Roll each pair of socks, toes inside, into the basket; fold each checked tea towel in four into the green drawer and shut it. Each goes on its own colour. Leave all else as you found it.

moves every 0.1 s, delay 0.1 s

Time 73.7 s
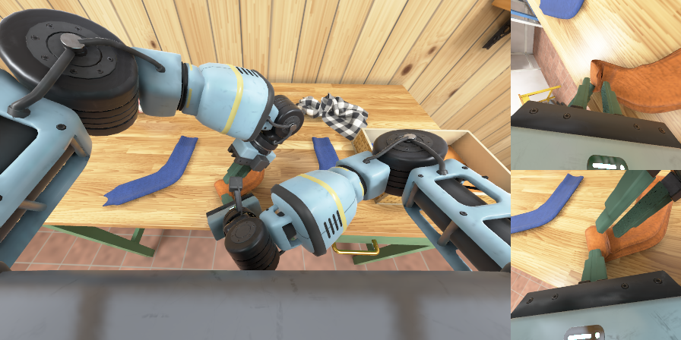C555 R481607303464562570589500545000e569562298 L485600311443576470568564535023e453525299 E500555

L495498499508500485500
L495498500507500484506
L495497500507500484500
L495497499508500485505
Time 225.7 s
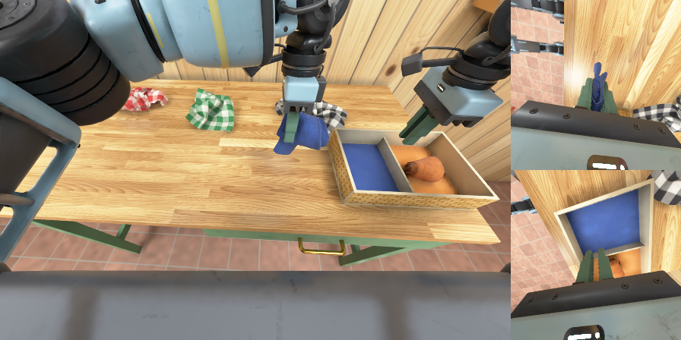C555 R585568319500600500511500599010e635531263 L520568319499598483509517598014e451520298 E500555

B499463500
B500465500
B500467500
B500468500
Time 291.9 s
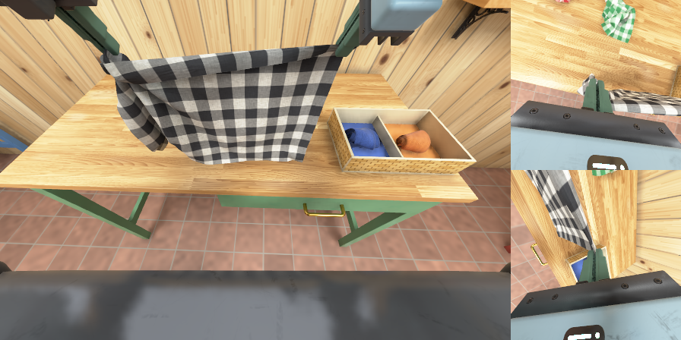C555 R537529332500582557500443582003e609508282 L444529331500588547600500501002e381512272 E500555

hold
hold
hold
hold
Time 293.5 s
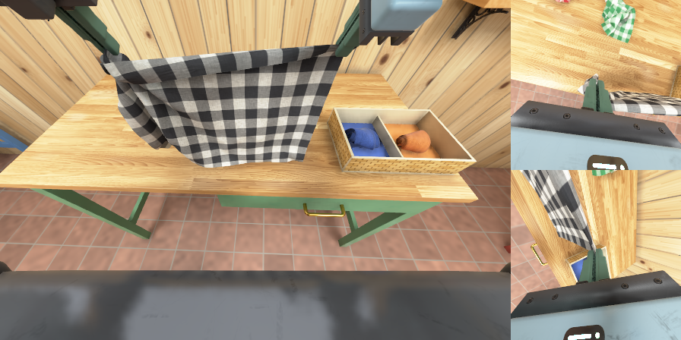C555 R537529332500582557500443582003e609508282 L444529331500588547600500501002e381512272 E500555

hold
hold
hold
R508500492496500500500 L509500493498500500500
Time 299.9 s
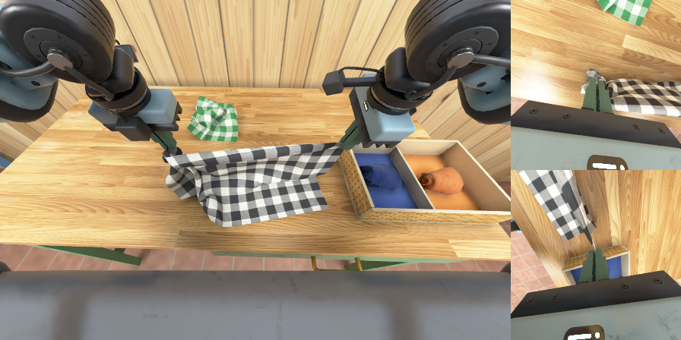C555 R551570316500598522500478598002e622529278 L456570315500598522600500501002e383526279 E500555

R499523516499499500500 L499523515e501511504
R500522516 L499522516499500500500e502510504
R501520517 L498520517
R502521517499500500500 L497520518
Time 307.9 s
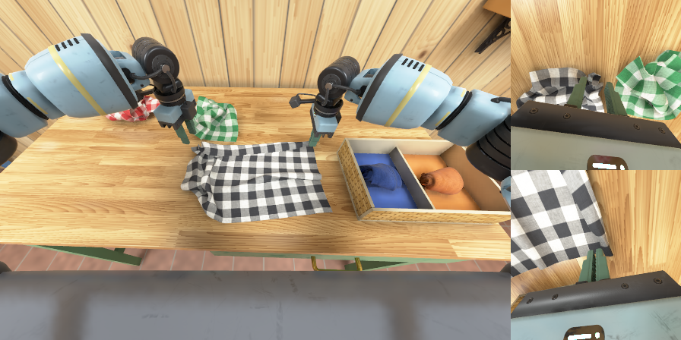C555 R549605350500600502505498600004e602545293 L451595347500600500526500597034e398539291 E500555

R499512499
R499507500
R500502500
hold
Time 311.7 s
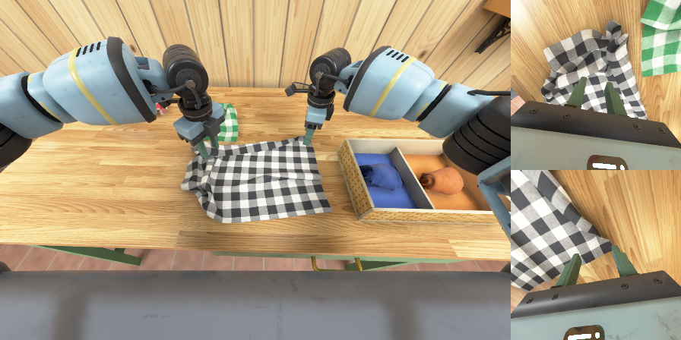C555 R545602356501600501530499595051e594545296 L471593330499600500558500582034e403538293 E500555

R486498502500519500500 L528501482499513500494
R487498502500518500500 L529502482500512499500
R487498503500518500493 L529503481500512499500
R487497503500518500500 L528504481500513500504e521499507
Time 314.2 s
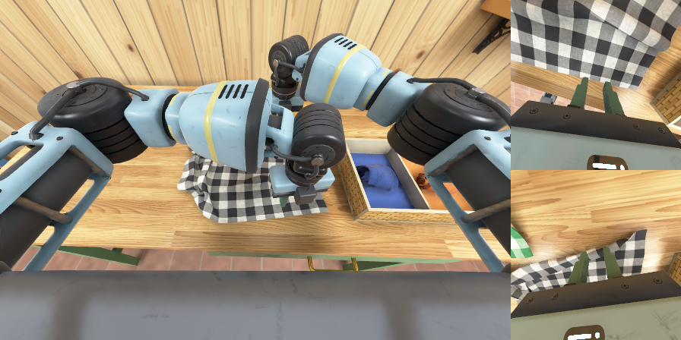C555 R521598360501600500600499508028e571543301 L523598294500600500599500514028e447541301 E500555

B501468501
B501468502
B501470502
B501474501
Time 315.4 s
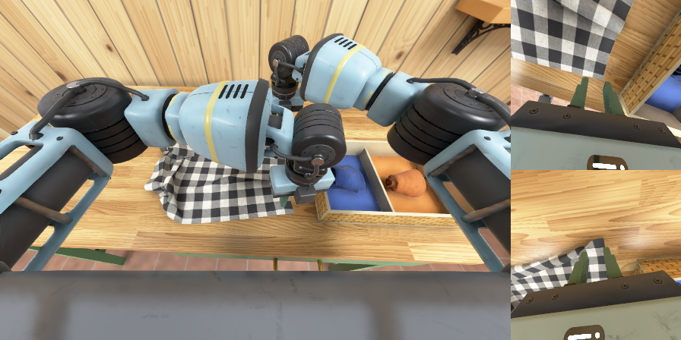C555 R521598360501600500600499508028e571543301 L523598295499600500599501514028e447541301 E500555

R504520497500499501500 L503518501500501500500
R505522497 L503520501500501499500
R505518498 L503517501
R502515499 L501514501
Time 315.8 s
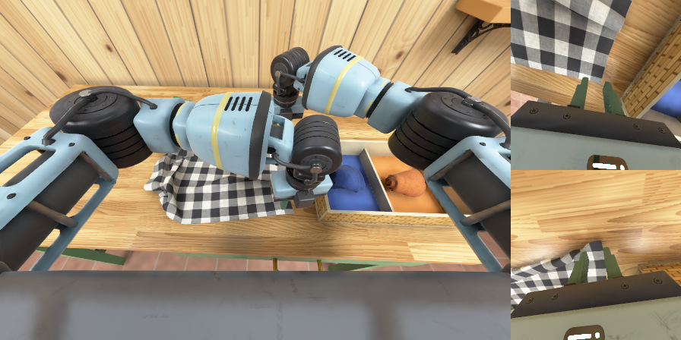C555 R523604359500600500600500509028e573547301 L524603295500600500599500513028e448545301 E500555

R500511499 L500512500
R500506499 L499507500
L500502500
hold
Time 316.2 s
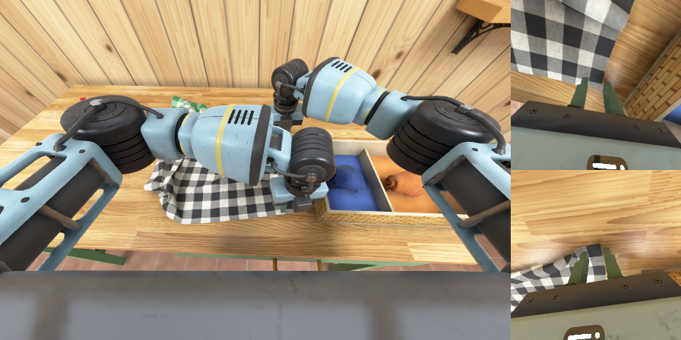C555 R523609359500600500600500509028e574549300 L524608295500600500599500514028e448548301 E500555

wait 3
R500500501
hold
R499500501
hold
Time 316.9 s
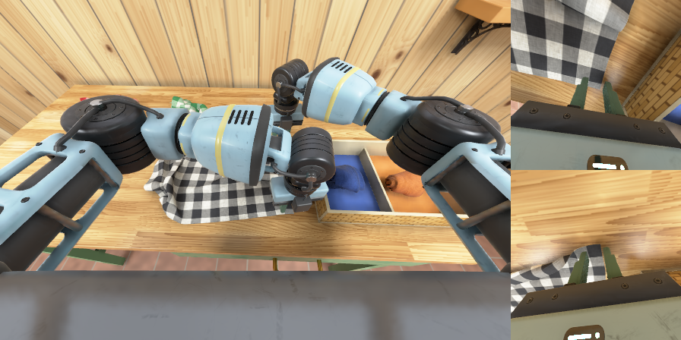C555 R523609359500600500600500509028e574549300 L524608295500600500599500514028e448547301 E500555

R500500500
hold
R500501500 L500501500
R500502500 L500502500
R500503500 L500503500
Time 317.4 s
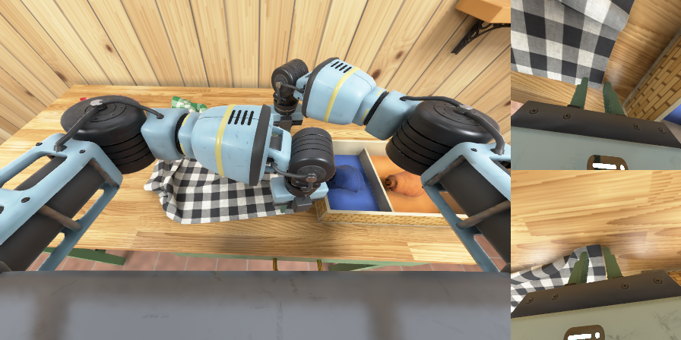C555 R523609359500600500600500509028e574549300 L524609295500600500599500514028e448548301 E500555

R500503500 L500503500
R500503500 L500502500
R500503500 L500502500
R500504500499500500497 L500503500500500500497
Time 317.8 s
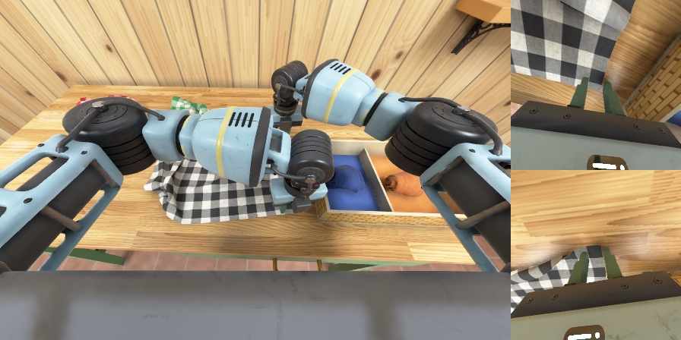C555 R523610359500600500600500509028e573550300 L524610295500600500599500514028e448548301 E500555

L500503501
R501503500500500499495 L500503501500500500496
hold
R501504500
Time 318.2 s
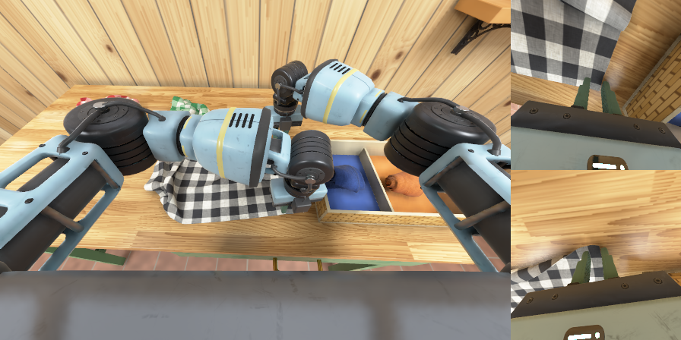C555 R523610359500600500600500509021e573550301 L524610295500600500599500514021e448548301 E500555

hold
R501503500499500500496 L500502500500500500495
hold
L500503500
R501504500
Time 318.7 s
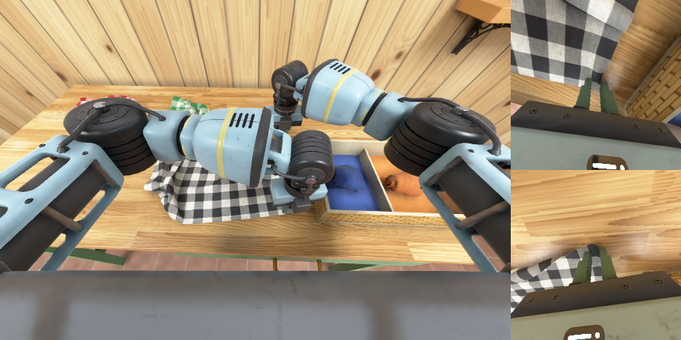C555 R523610359500600500600500509017e573550301 L524610295500600500599500514017e448548301 E500555

R501504500500500499496 L500502500500500500497
hold
L500503500
R501503499
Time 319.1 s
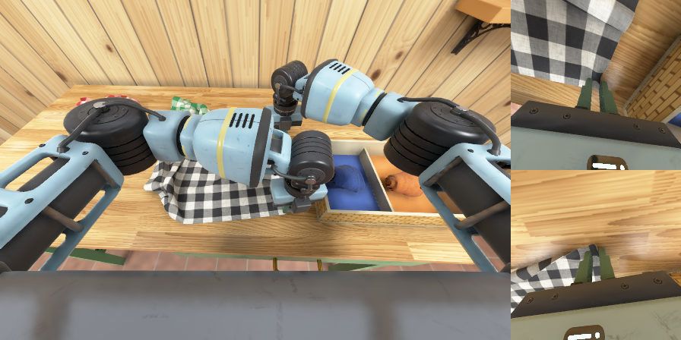C555 R523610359500600500600500509014e573550301 L524610295500600500599500514014e448548301 E500555

R501503500500500500497 L500503500500500500496
R501503500500500500497
R501504500
L500502501
R501503500500500499497 L500502500500500500497
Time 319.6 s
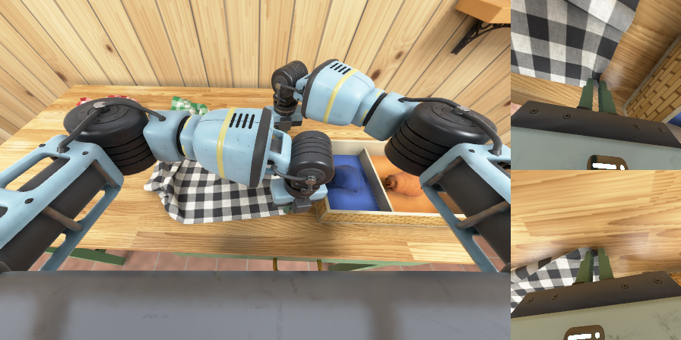C555 R523610359500600500600500509011e573550301 L524610295500600500599500514011e448548301 E500555

L500503500
R501504500499500500503 L500503500499500500503
hold
R500503500500500500497 L500502500500500500497
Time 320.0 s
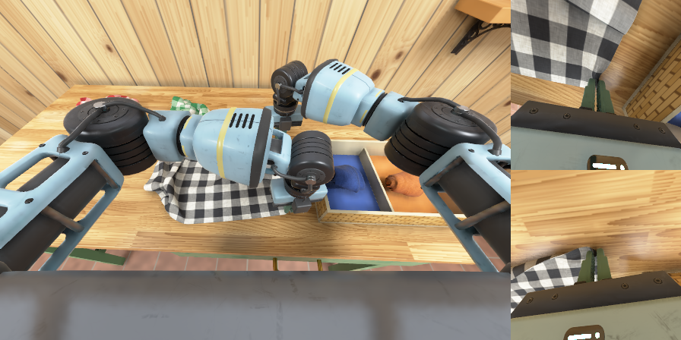C555 R523610359500600500600500509008e573550301 L525610295500600500599500514006e448548301 E500555

hold
R501504500 L500503500
R501504500500500499504 L500503500500500500505
R501503500500500499495
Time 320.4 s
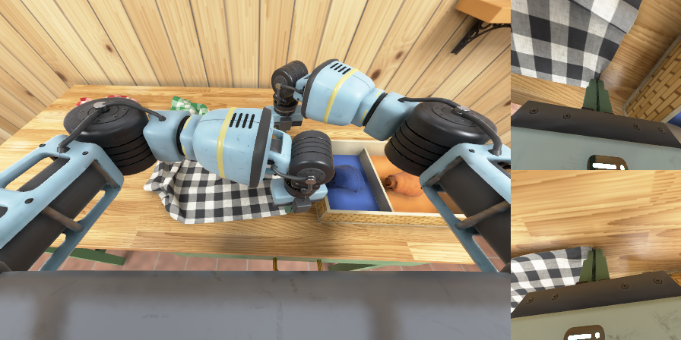C555 R523610359500600500600500509003e573550301 L525610295500600500599500514002e448548301 E500555

L500503500500500500495
hold
R501504500
hold
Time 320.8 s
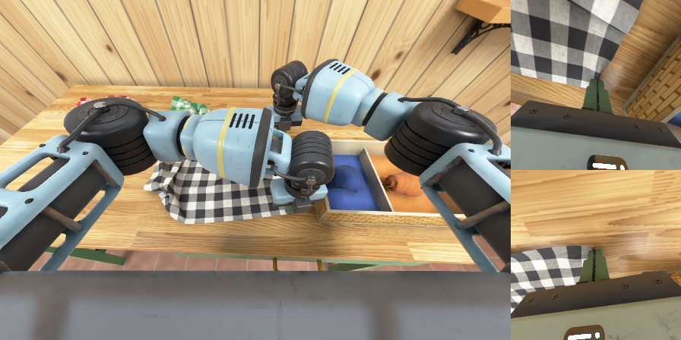C555 R523610359500600501600500509002e573550301 L525610295500600501599500514001e448548301 E500555

hold
L500502500
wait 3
R501486501499505500500 L495485500499507500500
R500469502499509500500 L489468500499514500500
R499458505500511501500 L483461500500515501500
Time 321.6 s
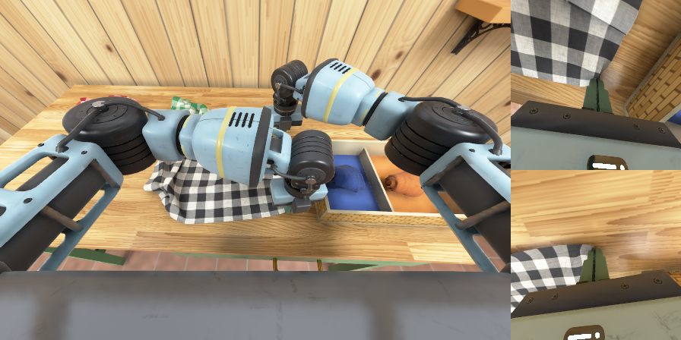C555 R523608359500600500600500506002e573549300 L524608295500600500600500510001e447547301 E500555

R499459505500512503500 L479462500500514503500
R501461506500512503500 L476463505500513503500
R503464506500513503500 L474463508500513503500
R502465506501513503500 L474463507500513504500
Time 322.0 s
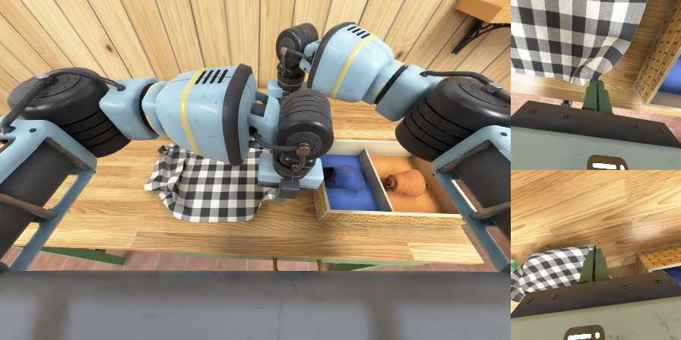C555 R523591361497600500599503489002e573540301 L515591296497600501599503488001e440537302 E500555

R503465506501512504500 L474464505501513504500
R504465505501513504500e502491499 L473464507502513505500e481469495
R505466503502514505500e511485497 L472465510502514506500e481463492
R505467500504515506500 L471466513503515507500e482461489
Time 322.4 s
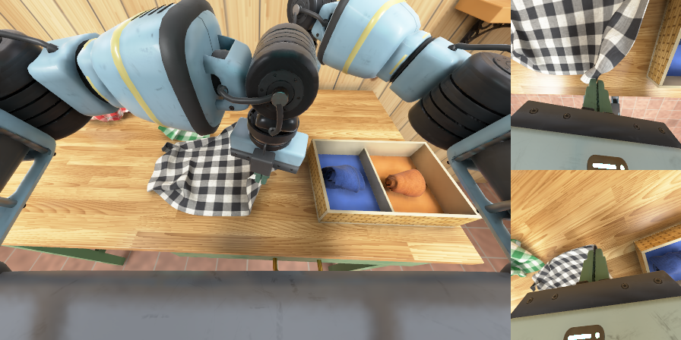C555 R525575364492600503595509470002e574534301 L503575299492600503595509469001e431526300 E500555

R505465499505516507500 L471467514504515507500e482461486
R506465498505516508500 L474467514505515507500e485459483
R507467498504516508500 L476468514505516508500e487468485
R507465497505516508500 L475467516505516508500e486478487
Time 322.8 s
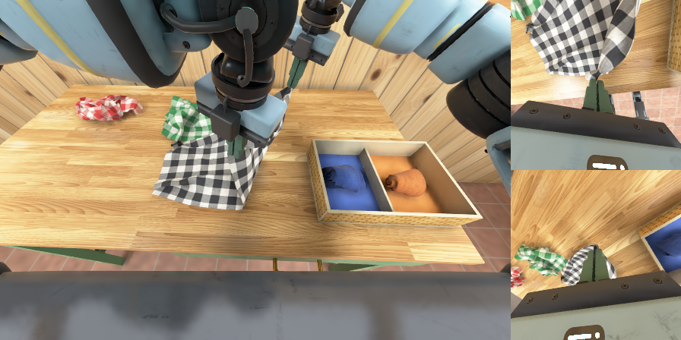C555 R527560364484598512584520450002e583527299 L491560305483598512584520450001e423509294 E500555

R506467495505515508500 L473467517505515508500
R506468495505515508500 L474467519506515508500
R506468496506515507500 L476467521506516507500
R504468497507515506500 L479467523508515507500
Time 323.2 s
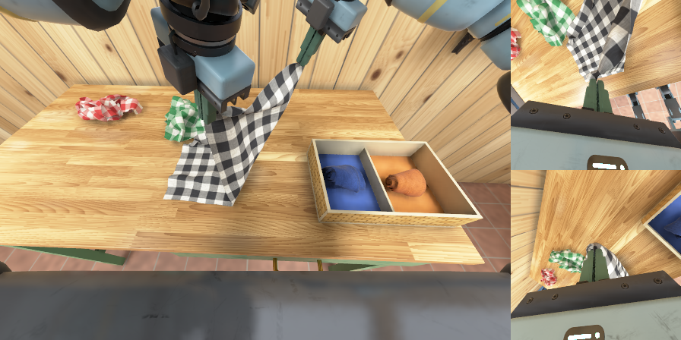C555 R530545362476594525567534434002e591522295 L480545312477594525567534434001e417501289 E500555

R502466498509515506500 L480466525510514506500
R502467498510514506500 L483466527510514506500
R503469497510514505500 L485467528510514506500
R502469496510514505500 L484468529510514506500
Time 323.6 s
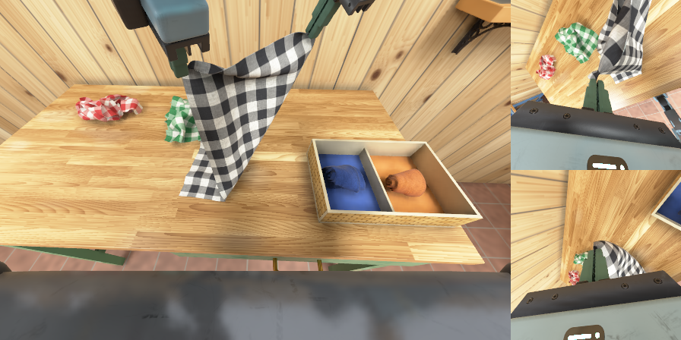C555 R531531361475587542547548426002e597517292 L471531323476588542547548426001e411497284 E500555

R502469495510514505500 L482470528510514505500e484494489
R500468495510514506500 L483470527511515505500e484498491
R500468495510514505500 L485468527511514505500e486502494
R502467494511513504500 L489467527512513504500
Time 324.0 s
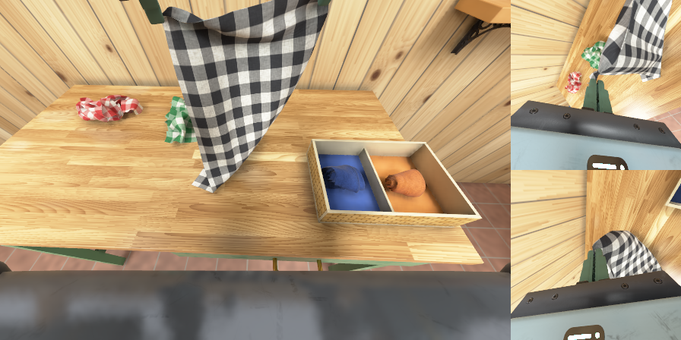C555 R532517359479578559527563427002e600512289 L464517335480578559527563427001e405496280 E500555

R504465493512512503500 L493465525513513503500
R504463492513512502500 L495464521513513502500
R503462491514512502500 L496462519514512502500e491503496
R502463491514513502500 L496463520514512502500e493508501
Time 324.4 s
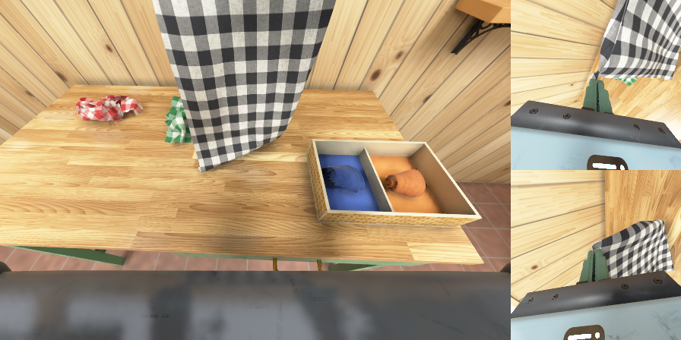C555 R533502356489565575510576436002e600505285 L460502346490565575510576436001e400496278 E500555

R502467492513512501500 L497468520513511502500
R500480495508507500500 L498481513509507501500
R500493498
L501499500
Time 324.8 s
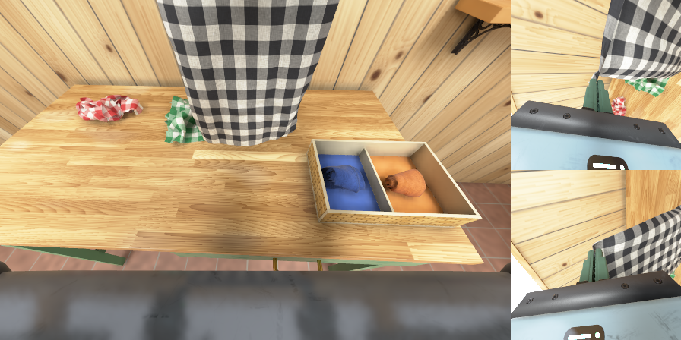C555 R534489352500551586500586449002e598499283 L459489353500551586499586449001e398498278 E500555

hold
hold
hold
hold
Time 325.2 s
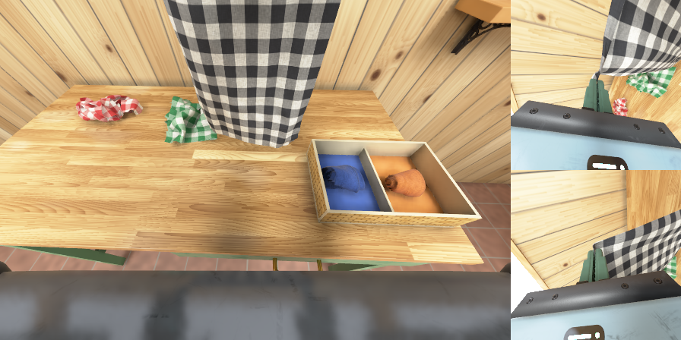C555 R534488352500551586500586449002e597498283 L459489353500550586499586450001e397499278 E500555

L499501500
hold
hold
hold
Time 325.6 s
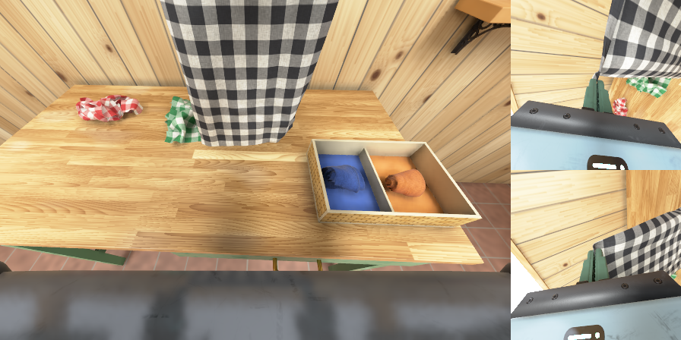C555 R534489352500551586500586449002e597498283 L459489353500550586499586450001e397499278 E500555

hold
hold
hold
hold
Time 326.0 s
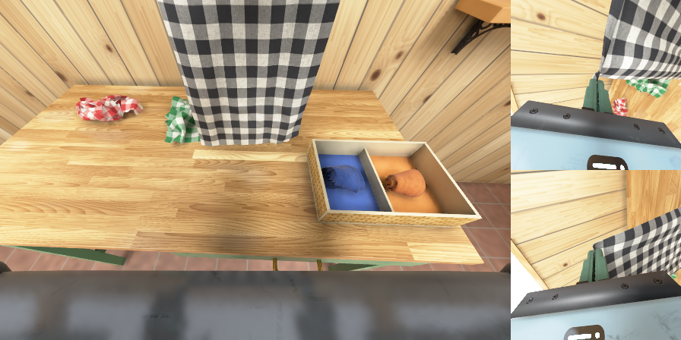C555 R534489352500551586500586449002e597499283 L459489353500550586499586450001e397499278 E500555

hold
hold
hold
hold
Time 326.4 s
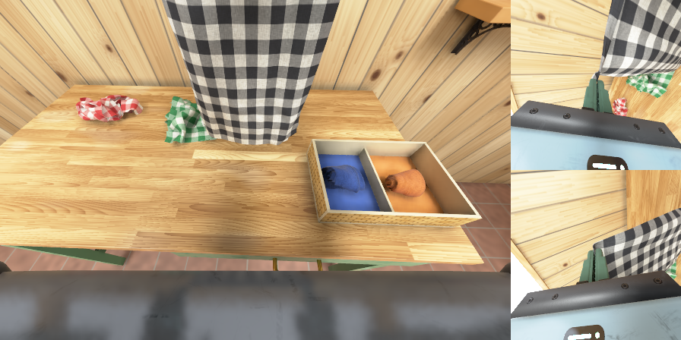C555 R534489352500551586500586449002e597499283 L459489353500550586499586450001e397499278 E500555

hold
hold
hold
hold
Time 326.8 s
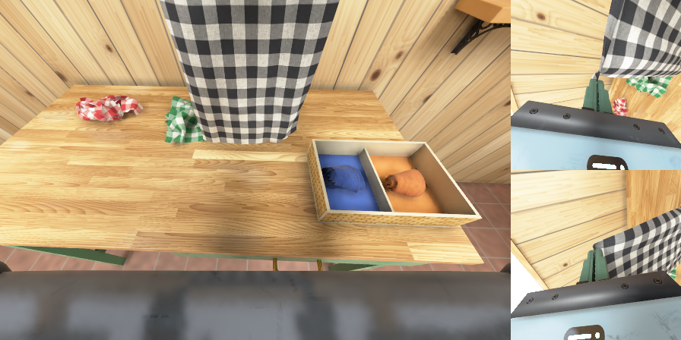C555 R534489352500551586500586449002e597499283 L459489353500550586499586450001e397499278 E500555

hold
hold
hold
hold
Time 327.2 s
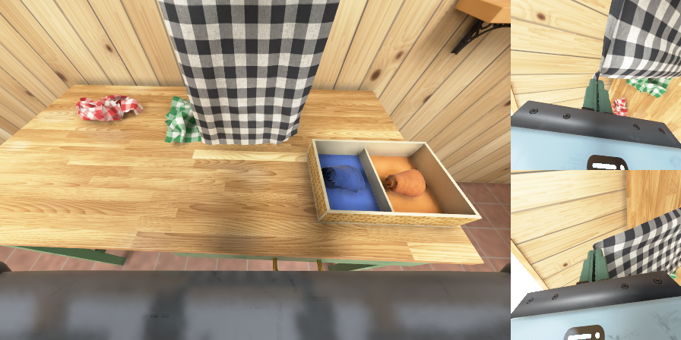C555 R534489352500551586500586449002e597499283 L459489353500550586499586450001e397499278 E500555

hold
hold
hold
hold
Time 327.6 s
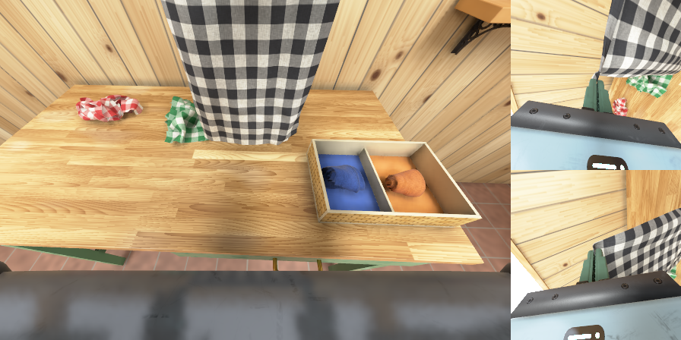C555 R534489352500551586500586449002e597499283 L459489353500550586499586450001e397499278 E500555

hold
hold
hold
hold
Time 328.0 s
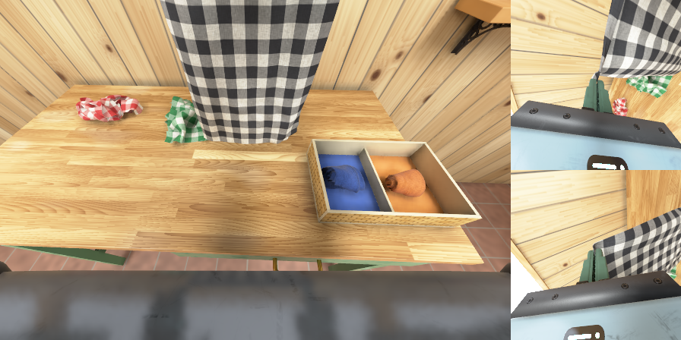C555 R534489352500551586500586449002e597499283 L459489353500550586499586450001e397499278 E500555

hold
hold
hold
hold
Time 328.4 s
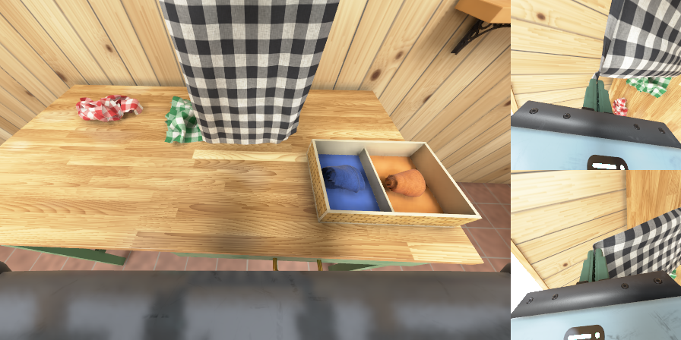C555 R534489352500551586500586449002e597499283 L459489353500550586499586450001e397499278 E500555

hold
hold
hold
hold
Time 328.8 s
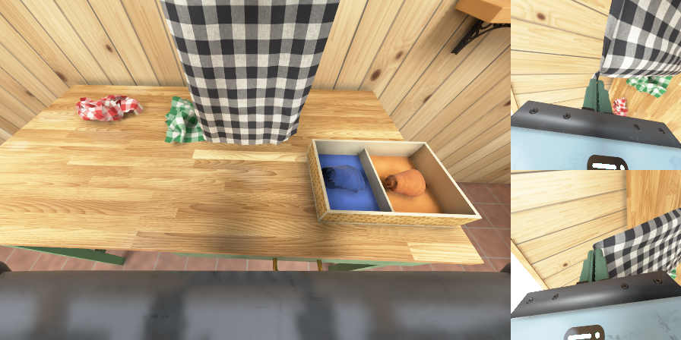C555 R534489352500551586500586449002e597499283 L459489353500550586499586450001e397499278 E500555

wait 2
B498501500
B491503500
B481505500
B471507500
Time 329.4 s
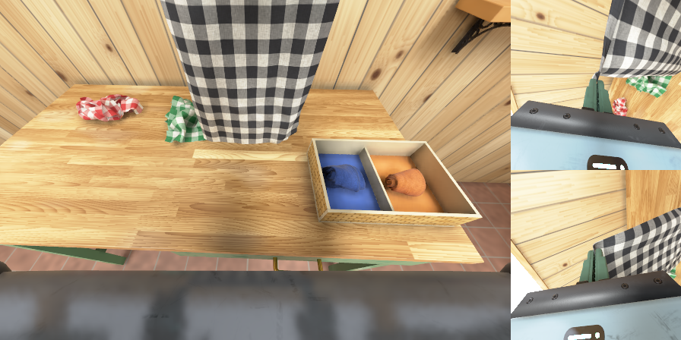C555 R534489352500551586500586449002e597498282 L459489353500551586499586449001e397499277 E500555

B462509499
B454511499
B447513499
B442514499
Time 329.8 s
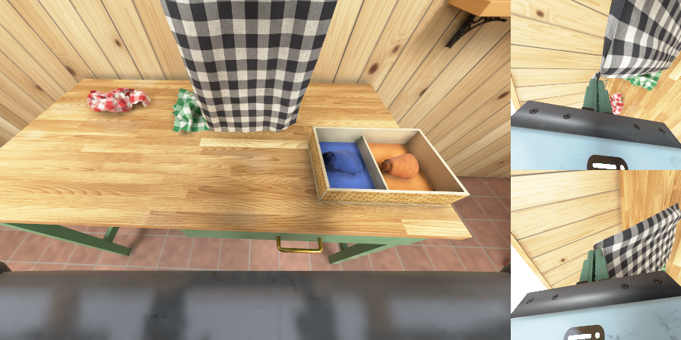C555 R534489352500551586500586449002e597498282 L459489353500551586499586449001e397499277 E500555

B439515499
L500499499 B435516499
B433516499
B434516499
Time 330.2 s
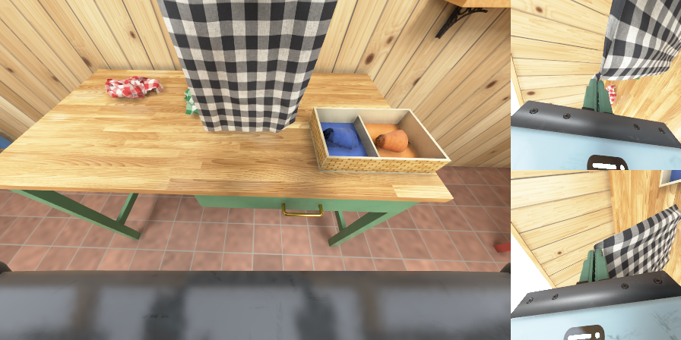C555 R534489352500551586500586449002e597498283 L459489353500550586499586450001e397499277 E500555

B437516500
B440515500
B445513499
B451512499
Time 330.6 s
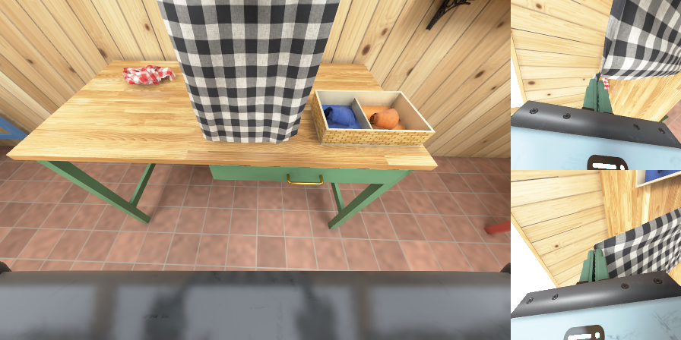C555 R534489352500551586500586449002e598499283 L459489353500550586499586450001e397499278 E500555

B458510499
B466508499
B475506500
B485504500
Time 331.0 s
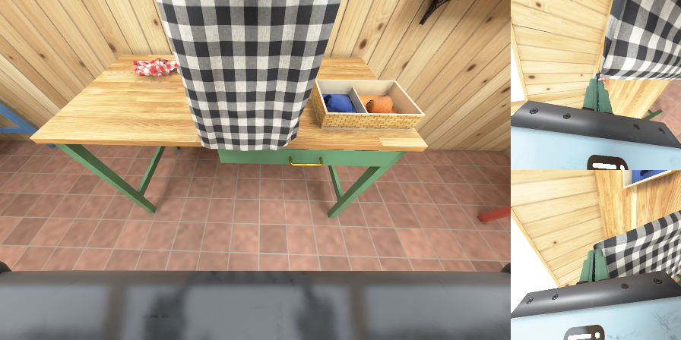C555 R534488352500550586500586450002e598499284 L459489353501550587499587450001e397499278 E500555

hold
hold
hold
hold
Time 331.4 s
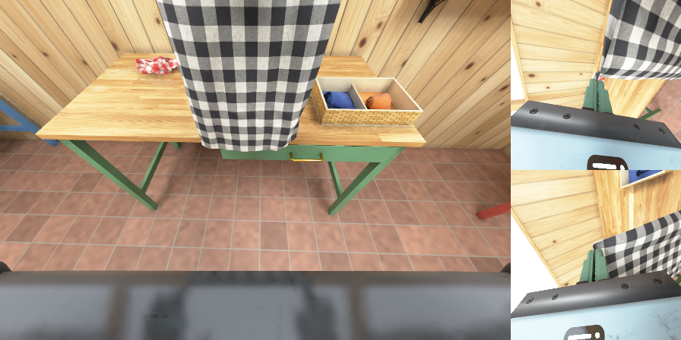C555 R534489352500551586500586449002e597499283 L459489353501550586499586450001e397499278 E500555

hold
hold
hold
hold
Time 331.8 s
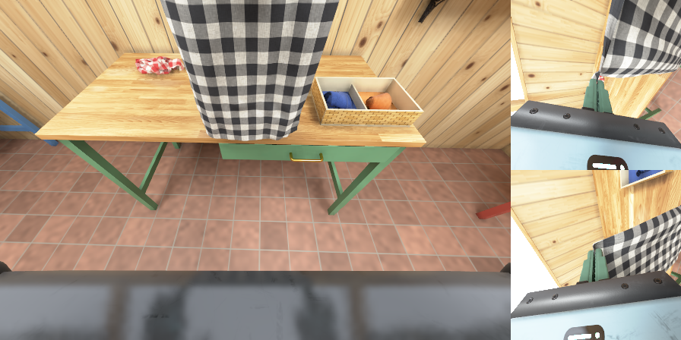C555 R534488352500551586500586449002e597499283 L459489353500550586499586450001e397499278 E500555

hold
hold
hold
R499517501495500500500 L499517500495500500500
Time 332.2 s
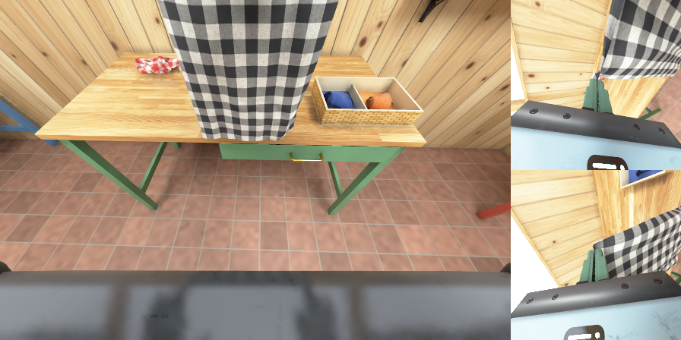C555 R534489352500551586500586449002e597499283 L459489353500550586499586450001e397499278 E500555

R499535501489500500500 L498533499489499500500
R498542501486499500500 L498540498486499500500
R499540500486499500500 L499539497486499500500
R500539500487500500500 L499539497487499500500
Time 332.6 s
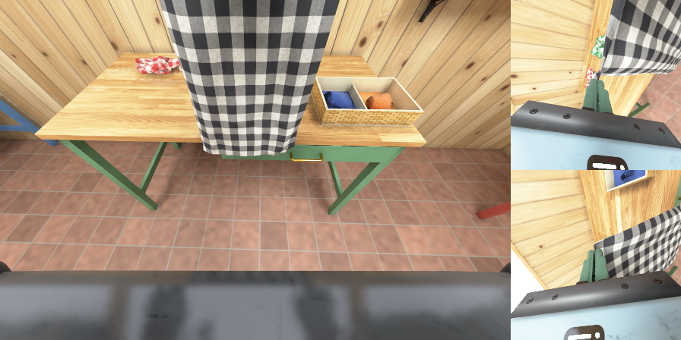C555 R533500352500561579500579439002e598503285 L459500353500561579500579439001e397502279 E500555

R500538500487500500500 L501538499487500500500
R499539500486500500500e499512506 L500540500487500500500
R498539500487500500500e498511506 L500540499487500500500
R499537500487500500500 L500539498487500500500
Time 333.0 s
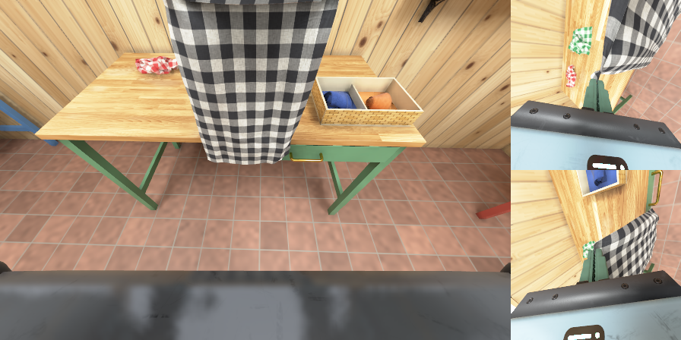C555 R533518353500576565501565424002e597509288 L458517352499576566500566424001e397507282 E500555

R500536501487500500500 L500537498487500500500
R500538500487500500500 L498538499486500500500
R500539499487500500500 L497537501487500500500
R500539498486500500500 L499538501487500500500e503512506
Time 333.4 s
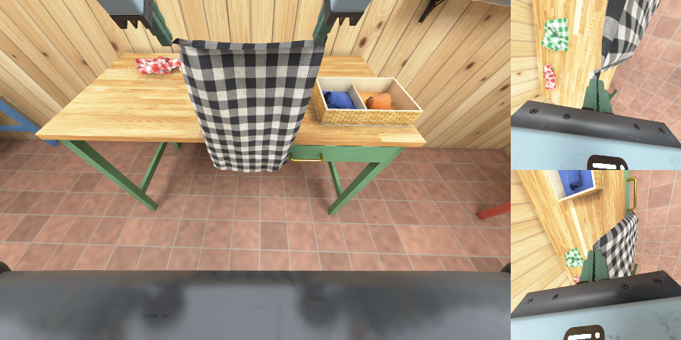C555 R533534353500587549501549413002e596515292 L458534352499587549501549413001e397514286 E500555

R500535499487500500500 L500535500488500500500
R500522499493500500500 L501521499492500500500
R500507500498500500500
hold
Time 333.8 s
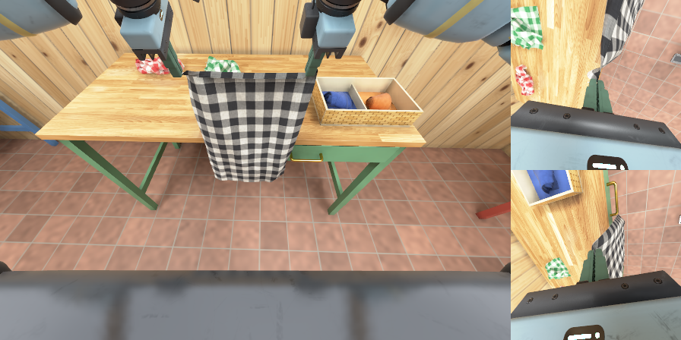C555 R533548352500594534501534406002e595522294 L458548352499594534501534406001e399518288 E500555

R500499499
hold
hold
L500500501
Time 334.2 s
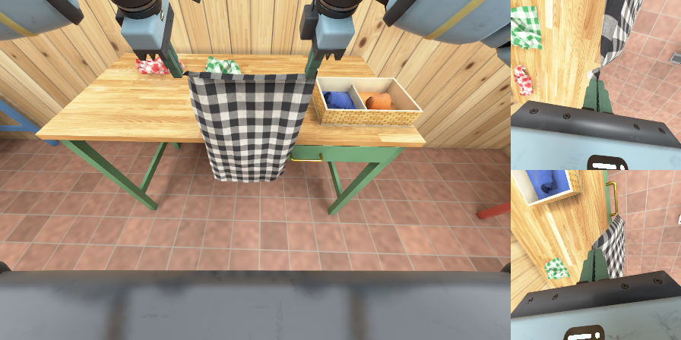C555 R533548352500594534501534406002e595522294 L458548352499594534501534406001e399518288 E500555

R501500501
hold
hold
hold
